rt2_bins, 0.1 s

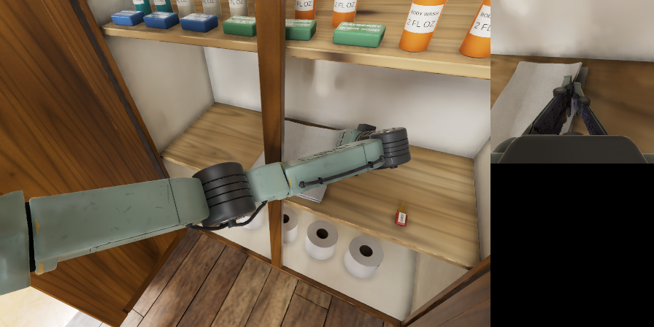R 543 -707 36, 78 -16 -60, -42 -85 -31, 2. Camera 49 -303 563, 69 -13 -71, -28 -95 -10

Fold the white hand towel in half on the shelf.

0 128 128 128 128 128 128 232
